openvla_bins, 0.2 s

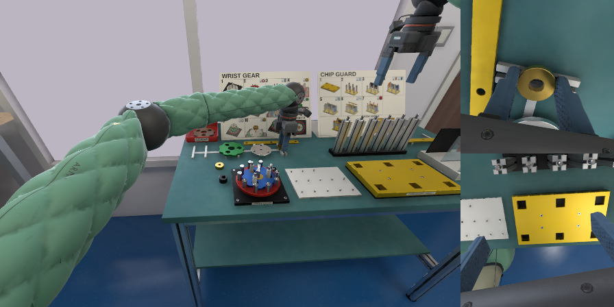R 492 -219 566, 0 84 54, 97 -13 19, 110. L 218 -33 790, 0 84 54, 6 54 -84, 39. Base. Camera 425, 0 -84 -54

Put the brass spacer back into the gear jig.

128 128 128 128 128 128 255 128 120 122 128 128 128 61 128 128 128
